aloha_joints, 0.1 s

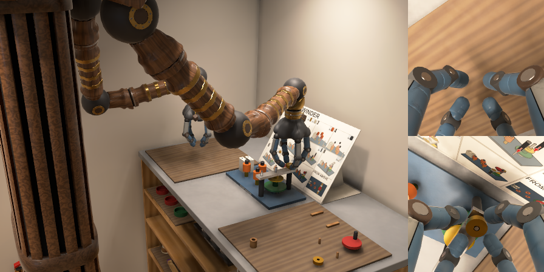R joints -6 37 -27 65 16 -99 134, 744 5 124, 0 0 -100, -25 -97 0, 38, tips 0 -30 178, 28 0 178, 0 28 178, -28 -1 178. L joints 85 29 -89 105 30 -104 26, 550 392 108, 0 0 -100, -97 -25 0, 33, tips 0 26 178, 27 0 179, 0 -26 178, -27 0 179. Torso joints 604. Base. Camera -222 -1219 826, 41 83 -36, 89 -45 -1
[1.481, 0.502, -1.550, 1.835, 0.517, -1.809, 0.454, 0.17, 0.000, 0.026, 0.178, 0.027, 0.000, 0.179, 0.000, -0.026, 0.178, -0.027, 0.000, 0.179, -0.097, 0.643, -0.465, 1.141, 0.274, -1.721, 2.345, 0.19, 0.000, -0.030, 0.178, 0.028, 0.000, 0.178, 0.000, 0.028, 0.178, -0.028, -0.001, 0.178, 0.604, 0.000, 0.000, 0.000]

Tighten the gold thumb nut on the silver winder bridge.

[1.481, 0.501, -1.551, 1.833, 0.516, -1.806, 0.454, 0.17, 0.000, 0.026, 0.178, 0.027, 0.000, 0.180, 0.000, -0.026, 0.178, -0.026, 0.000, 0.179, -0.044, 0.662, -0.565, 1.142, 0.337, -1.711, 1.954, 0.21, 0.000, -0.031, 0.178, 0.030, 0.000, 0.179, 0.000, 0.030, 0.179, -0.031, 0.000, 0.179, 0.605, 0.000, 0.000, 0.000]
